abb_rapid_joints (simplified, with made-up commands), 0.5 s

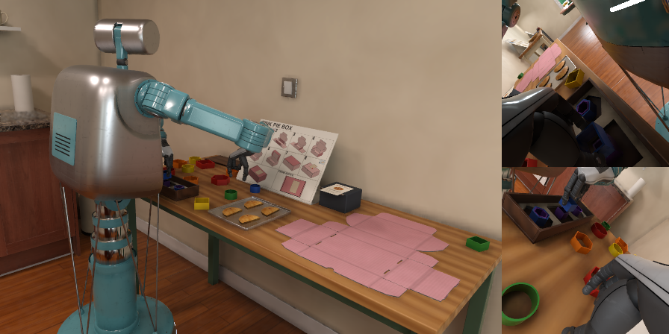R joints 69 50 -75 92 105 -65 -66, 461 -193 72, 0 0 -100, -13 99 0, 35, tips 15 12 124, 16 81 125, 7 43 74. L joints 27 30 -51 136 50 -83 -18, 262 33 70, 0 0 -100, 1 100 0, 20, tips 15 -22 124, 15 -69 125, 6 -45 63. Torso joints 287. Base. Camera -640 -1313 562, 70 66 -28, 70 -72 4
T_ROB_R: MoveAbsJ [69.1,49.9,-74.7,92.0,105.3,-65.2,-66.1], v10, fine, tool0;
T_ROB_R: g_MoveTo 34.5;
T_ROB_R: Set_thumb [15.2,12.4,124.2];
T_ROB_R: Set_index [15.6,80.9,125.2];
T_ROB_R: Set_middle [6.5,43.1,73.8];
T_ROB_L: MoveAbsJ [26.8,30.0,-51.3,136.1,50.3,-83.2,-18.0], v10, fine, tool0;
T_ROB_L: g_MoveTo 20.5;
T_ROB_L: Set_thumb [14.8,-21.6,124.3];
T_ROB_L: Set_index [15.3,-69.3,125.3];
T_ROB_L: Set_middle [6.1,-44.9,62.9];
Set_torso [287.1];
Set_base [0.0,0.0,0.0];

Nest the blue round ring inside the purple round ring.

T_ROB_R: MoveAbsJ [71.0,40.8,-71.9,65.7,109.0,-75.0,-84.5], v300, fine, tool0;
T_ROB_R: g_MoveTo 34.9;
T_ROB_R: Set_thumb [15.3,12.8,124.2];
T_ROB_R: Set_index [15.6,80.7,125.2];
T_ROB_R: Set_middle [6.5,43.1,73.9];
T_ROB_L: MoveAbsJ [26.6,30.0,-51.5,136.0,50.0,-82.9,-18.2], v10, fine, tool0;
T_ROB_L: g_MoveTo 5.0;
T_ROB_L: Set_thumb [15.8,-35.3,121.5];
T_ROB_L: Set_index [16.9,-56.1,122.3];
Set_base [0.0,-0.2,0.0];
